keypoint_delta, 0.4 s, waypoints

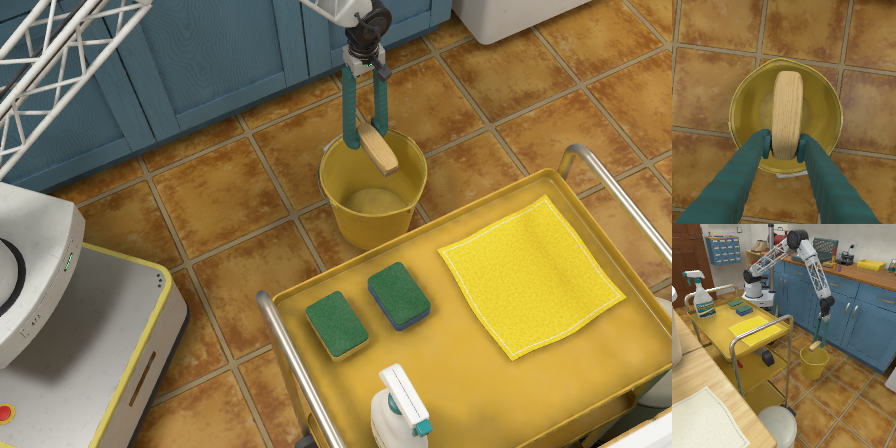R 0 1580 1133, 0 100 0, -89 0 -46, 46. Camera 1963, -4 87 48, 100 5 0

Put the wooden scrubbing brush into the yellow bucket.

R494649506494500495509500504
